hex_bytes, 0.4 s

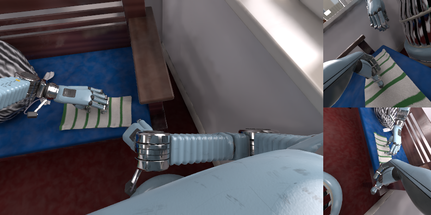R -59 553 119, 41 90 -18, -66 42 63, 37, tips 16 62 127, 25 116 128, 6 116 127, -11 117 122, -28 119 106. L -284 630 292, 0 100 0, -100 0 -6, 44, tips 16 -59 128, 25 -119 127, 6 -120 127, -11 -120 122, -28 -123 106. Head -19 64. Camera 1132, 0 90 44, 100 0 0

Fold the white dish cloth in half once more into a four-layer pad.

8018018008008007FFA698008008008008008008008008008008008008008008007FE7FF85D8008007FF971800800800800800800800800800800800800800800800800800
